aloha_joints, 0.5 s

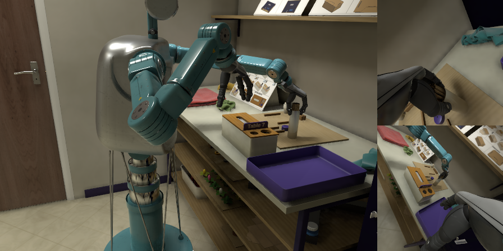R joints 23 73 24 135 102 -94 7, 338 -314 1123, 0 0 -100, 77 64 -1, 96, tips 15 -12 123, 21 106 124, 4 106 125. L joints 90 9 -87 54 51 -68 63, 688 83 954, 0 0 -100, -98 -17 0, 35, tips 15 -21 124, 22 -70 125, 4 -71 125. Torso joints 304. Base. Camera 187 -1226 1375, 1 94 -34, 100 -2 0
[1.571, 0.153, -1.514, 0.943, 0.883, -1.179, 1.092, 0.37, 0.015, -0.021, 0.124, 0.022, -0.070, 0.125, 0.004, -0.071, 0.125, 0.393, 1.266, 0.424, 2.349, 1.773, -1.635, 0.125, 1.00, 0.015, -0.012, 0.123, 0.021, 0.106, 0.124, 0.004, 0.106, 0.125, 0.304, 0.000, 0.000, 0.000]

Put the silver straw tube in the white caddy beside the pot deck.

[1.593, 0.158, -1.500, 0.956, 0.894, -1.206, 1.081, 0.21, 0.016, -0.036, 0.121, 0.021, -0.059, 0.123, 0.004, -0.065, 0.124, 0.392, 1.265, 0.427, 2.350, 1.773, -1.637, 0.126, 1.00, 0.015, -0.012, 0.123, 0.021, 0.106, 0.124, 0.004, 0.106, 0.125, 0.304, 0.000, 0.000, 0.000]
